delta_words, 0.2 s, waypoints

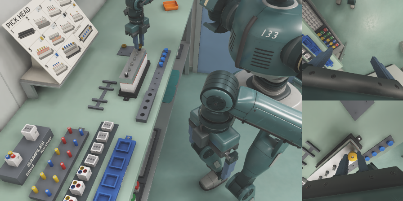R -95 704 1082, 0 100 0, 67 0 75, 24. L 107 557 368, 0 100 0, 51 0 -86, 110. Base. Camera 822, -4 70 71, 100 6 0

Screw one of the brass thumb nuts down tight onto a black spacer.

R left 1 near 1 cw 28 close 11 L right 0 tipaway 0 B500500500
